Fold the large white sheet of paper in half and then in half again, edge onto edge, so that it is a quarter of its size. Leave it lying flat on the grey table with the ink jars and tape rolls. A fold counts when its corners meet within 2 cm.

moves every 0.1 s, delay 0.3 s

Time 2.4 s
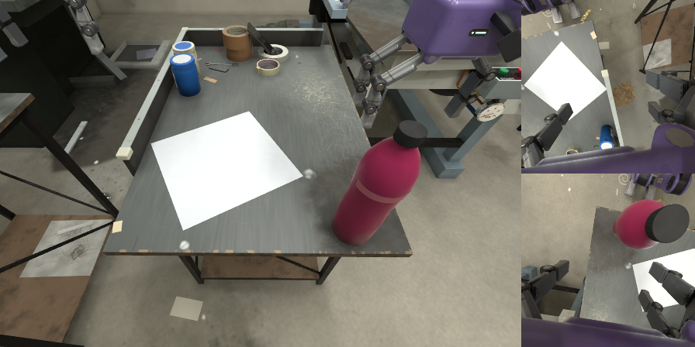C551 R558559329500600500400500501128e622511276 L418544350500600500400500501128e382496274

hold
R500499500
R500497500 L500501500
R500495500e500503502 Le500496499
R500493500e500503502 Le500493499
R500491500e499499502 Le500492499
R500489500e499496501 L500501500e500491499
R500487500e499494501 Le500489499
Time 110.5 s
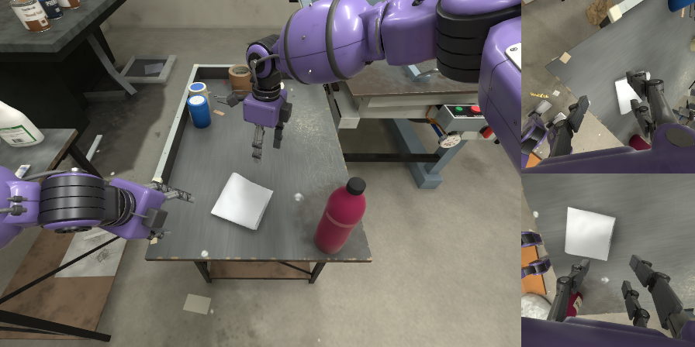C551 R502619369497600494537507593077e561524321 L448624321518588543533453582077e366538262

L500500500
hold
hold
hold
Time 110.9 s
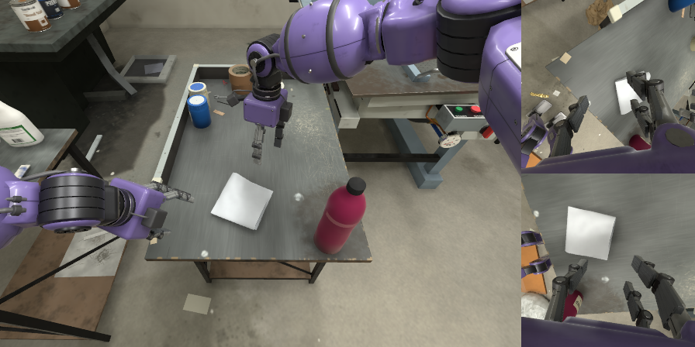C551 R502619369497600494537507593077e561524321 L448624321518588543533453582077e366537262

hold
hold
hold
hold
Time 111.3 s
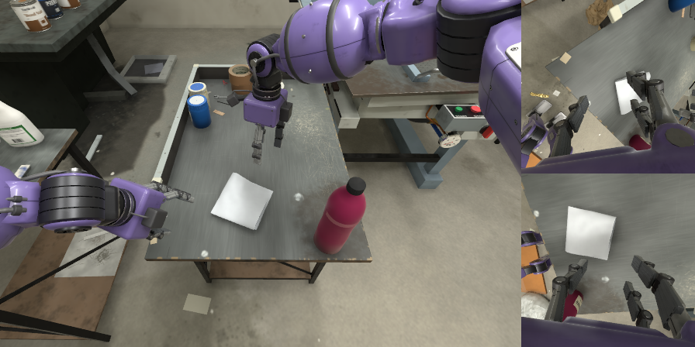C551 R502619369497600494537507593077e561524321 L448624321518588543533453582077e366538262

hold
hold
hold
hold
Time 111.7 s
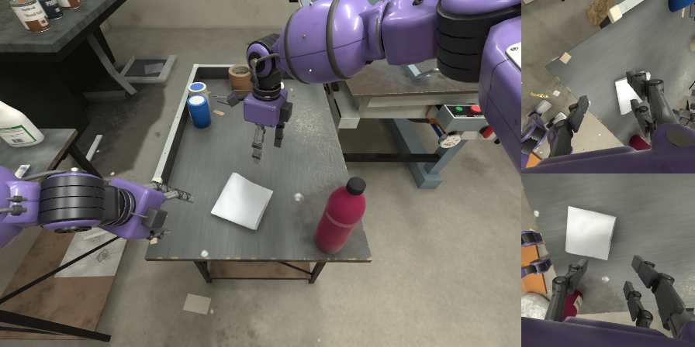C551 R502619369497600494537507593077e561524321 L448624321518588543533453582077e366538262

done
